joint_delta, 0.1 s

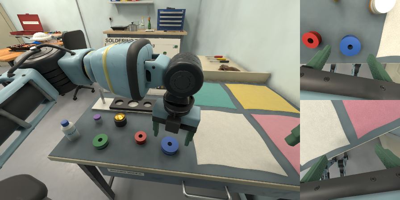R joints 125 53 -64 104 -84 115 -128, 505 -304 925, 0 0 -100, 0 -100 0, 110. L joints 138 21 -89 107 102 -92 86, 454 38 867, 0 0 -100, 0 -100 0, 85. Torso joints 255. Base. Head 20 38. Camera 240 30 1168, 74 27 -61, 34 -94 0

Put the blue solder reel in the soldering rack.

L499500494502498506500500 E500500
